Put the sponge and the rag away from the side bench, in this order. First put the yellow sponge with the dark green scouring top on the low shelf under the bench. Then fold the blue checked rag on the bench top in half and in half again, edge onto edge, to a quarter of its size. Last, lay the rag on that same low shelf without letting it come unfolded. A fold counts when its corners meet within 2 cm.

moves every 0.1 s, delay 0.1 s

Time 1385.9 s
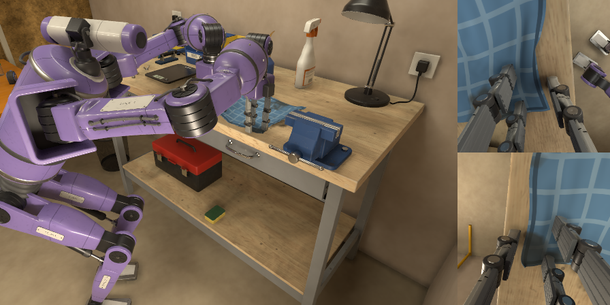C533 R520617473500600500570500571036e480571400 L486617508500600501435501424035e452570584

R503503503 L503503503
R502503503500500501487 L502503502500500500494
R502503502 L502503502500500500500
R502503502499500501494 L502503502500500501494
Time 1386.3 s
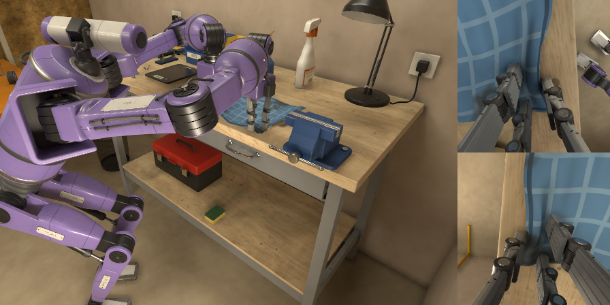C533 R521618474500600500570500571020e480571401 L487618509500600501435501424021e452570584

R502503502 L503503503
R502503502500500500495 L502503502499500500495
R503504502 L502503502
R503504503500500500495 L503503502500500500495
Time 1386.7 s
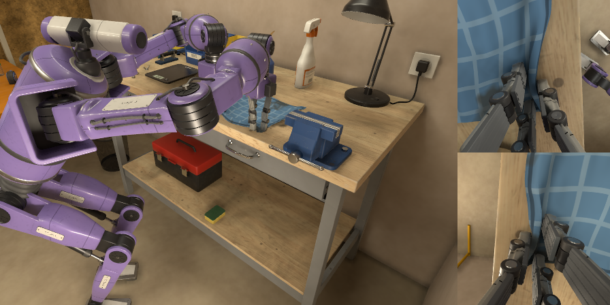C533 R522618475500600500570500571010e481571403 L488618510500600500436500423010e451570585

R504505504500500501495 L504504504500500501495
R504504503 L504503504
L502502502500500500500
L501502501
